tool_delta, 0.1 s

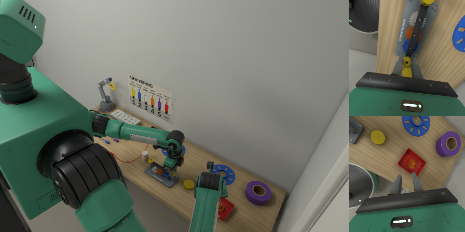R 203 835 585, 22 91 35, 96 -26 6, 29. L 39 896 770, 0 100 0, 50 0 87, 24. Base. Camera 970, 3 59 81, 100 -5 0

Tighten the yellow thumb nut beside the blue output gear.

R500500500 L499500500500500512488 B500500500
